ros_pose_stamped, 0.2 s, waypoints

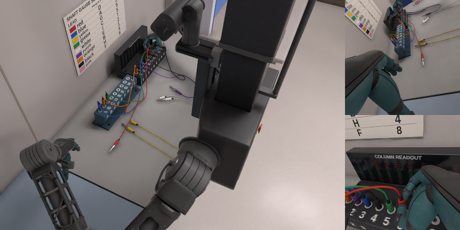R 578 -517 86, -2 63 -77, 100 1 -2, 2, tips 18 34 106, 20 57 108, 7 45 63, -10 43 56. L 444 287 226, 0 0 -100, -34 94 0, 96, tips 15 12 123, 21 -106 124, 4 -106 125, -13 -107 122. Base. Camera -86 666 1148, 26 -60 -76, -90 -43 3
right_pose: {position: {x: 0.5782, y: -0.5166, z: 0.0858}, orientation: {x: -0.663, y: -0.668, z: -0.231, w: 0.245}}
right_gripper: {position: 0.0018}
right_thumb: {thumb_x: 0.0178, thumb_y: 0.0341, thumb_z: 0.1063}
right_index: {index_x: 0.0195, index_y: 0.0571, index_z: 0.1084}
right_middle: {middle_x: 0.0068, middle_y: 0.0448, middle_z: 0.0630}
right_ring: {ring_x: -0.0103, ring_y: 0.0428, ring_z: 0.0559}
left_pose: {position: {x: 0.4445, y: 0.2868, z: 0.2257}, orientation: {x: -0.175, y: 0.985, z: 0.002, w: 0.000}}
left_gripper: {position: 0.0960}
left_thumb: {thumb_x: 0.0150, thumb_y: 0.0120, thumb_z: 0.1231}
left_index: {index_x: 0.0211, index_y: -0.1057, index_z: 0.1242}
left_middle: {middle_x: 0.0040, middle_y: -0.1062, middle_z: 0.1253}
left_ring: {ring_x: -0.0125, ring_y: -0.1069, ring_z: 0.1215}
base: {forward: 0.0000, left: 0.0000, turn_left: 0.000}

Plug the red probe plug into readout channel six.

right_pose: {position: {x: 0.5782, y: -0.5165, z: 0.0845}, orientation: {x: -0.664, y: -0.669, z: -0.230, w: 0.242}}
right_gripper: {position: 0.0002}
right_thumb: {thumb_x: 0.0200, thumb_y: 0.0421, thumb_z: 0.1024}
right_index: {index_x: 0.0200, index_y: 0.0491, index_z: 0.1039}
right_middle: {middle_x: 0.0068, middle_y: 0.0453, middle_z: 0.0625}
right_ring: {ring_x: -0.0103, ring_y: 0.0425, ring_z: 0.0559}
left_pose: {position: {x: 0.4442, y: 0.2868, z: 0.2255}, orientation: {x: -0.175, y: 0.985, z: 0.001, w: 0.000}}
base: {forward: 0.0002, left: 0.0000, turn_left: 0.000}
